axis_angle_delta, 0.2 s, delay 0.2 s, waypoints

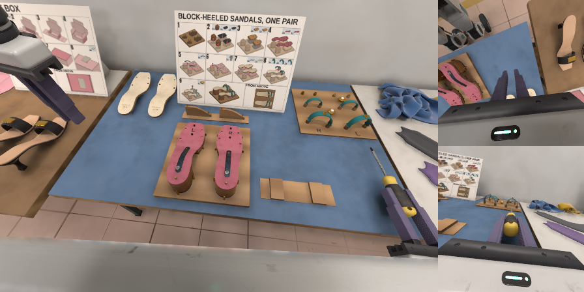R 309 -438 43, 100 -7 -7, -7 -100 0, 32. L 410 360 180, 0 0 -100, 26 97 0, 19. Head 3 55. Camera 142 3 464, 57 3 -82, 5 -100 0

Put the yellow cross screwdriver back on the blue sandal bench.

right position: -0.3 0.0 -0.9; rotation: -0.01 -0.99 -0.12 0.1; gripper: 0.0
left position: 0.0 -0.1 0.0
